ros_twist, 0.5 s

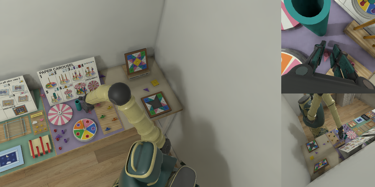R 686 -272 837, 25 -6 -97, -27 -96 -1, 25. Base. Camera 63 311 2452, 18 -49 -85, -87 -49 10

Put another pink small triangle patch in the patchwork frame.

twist: {linear: {x: 0.000, y: -0.001, z: -0.009}, angular: {x: 0.00, y: 0.00, z: 0.00}}
gripper: {position: 0.000}
cmd_vel: {linear: {x: 0.000, y: 0.000}, angular: {z: 0.000}}
